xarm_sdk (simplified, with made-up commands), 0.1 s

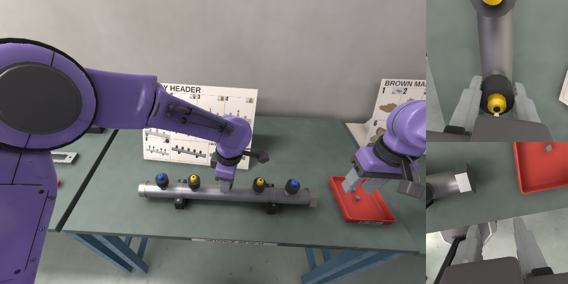R 417 -336 192, 0 0 -100, 0 -100 0, 40. L 457 -8 108, 0 0 -100, 98 -18 0, 37. Base. Head 5 46. Camera 131 7 622, 69 5 -72, 8 -100 0
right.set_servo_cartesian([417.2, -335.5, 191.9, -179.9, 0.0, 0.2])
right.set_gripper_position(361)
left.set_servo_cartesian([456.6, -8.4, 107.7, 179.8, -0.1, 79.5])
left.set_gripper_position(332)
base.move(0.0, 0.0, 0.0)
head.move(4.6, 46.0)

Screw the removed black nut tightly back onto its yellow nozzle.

right.set_servo_cartesian([416.6, -335.9, 191.9, -179.9, 0.0, 0.2])
left.set_servo_cartesian([454.8, -9.7, 107.6, 180.0, 0.1, 48.9])
left.set_gripper_position(1)
